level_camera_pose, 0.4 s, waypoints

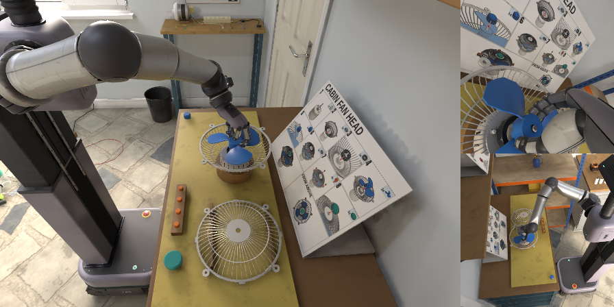R 25 485 562, -3 100 -2, 77 1 -64, 32, tips 13 15 105, 20 59 105, 5 61 105, -8 36 47. Base. Camera 630, 1 69 72, 100 -1 0
R506621390497600498577501436032t500500500i500500500m500500500r500500500 B500500500

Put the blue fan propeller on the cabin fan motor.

R506623390497600498577501436027t500501500m500499500r500499501
